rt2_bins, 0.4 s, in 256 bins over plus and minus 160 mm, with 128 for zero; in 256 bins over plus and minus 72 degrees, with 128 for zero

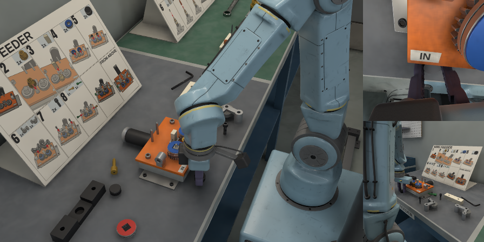R 281 238 20, 0 0 -100, 34 -94 0, 24. Camera 63 773 698, 33 -68 -66, -91 -41 -3

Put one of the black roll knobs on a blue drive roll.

0 130 127 164 128 128 134 202
